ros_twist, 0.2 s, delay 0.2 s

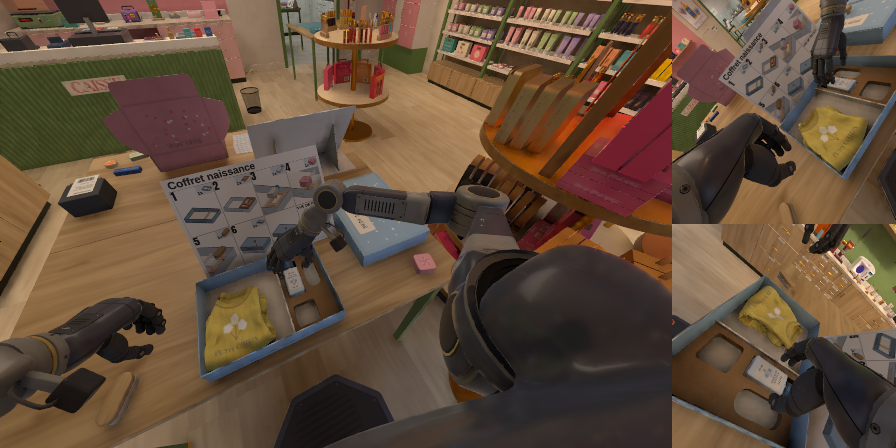R 433 -74 76, 0 0 -100, 3 100 0, 57, tips 16 19 125, 22 90 127, 3 92 129, -13 114 120, -25 82 104. L 339 209 193, 0 0 -100, -90 44 0, 15, tips 15 -32 125, 21 -62 125, 4 -62 126, -13 -62 122, -28 -64 109. Base. Head -26 49. Camera 103 -34 616, 59 -29 -75, -44 -90 0

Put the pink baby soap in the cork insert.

right_twist: {linear: {x: 0.000, y: 0.000, z: 0.000}, angular: {x: 0.00, y: 0.00, z: 0.00}}
right_gripper: {position: 0.057}
right_thumb: {thumb_x: 0.000, thumb_y: 0.000, thumb_z: 0.000}
right_index: {index_x: 0.000, index_y: 0.005, index_z: -0.002}
right_middle: {middle_x: 0.000, middle_y: 0.000, middle_z: 0.000}
right_ring: {ring_x: 0.000, ring_y: 0.000, ring_z: 0.000}
right_little: {little_x: 0.000, little_y: 0.000, little_z: 0.000}
left_twist: {linear: {x: 0.000, y: 0.000, z: 0.000}, angular: {x: 0.00, y: 0.00, z: 0.00}}
left_gripper: {position: 0.015}
left_thumb: {thumb_x: 0.000, thumb_y: 0.000, thumb_z: 0.000}
left_index: {index_x: 0.000, index_y: 0.000, index_z: 0.000}
left_middle: {middle_x: 0.000, middle_y: 0.000, middle_z: 0.000}
left_ring: {ring_x: 0.000, ring_y: 0.000, ring_z: 0.000}
left_little: {little_x: 0.000, little_y: 0.000, little_z: 0.000}
cmd_vel: {linear: {x: 0.000, y: 0.000}, angular: {z: 0.00}}
head: {pan: 0.00, tilt: 0.00}
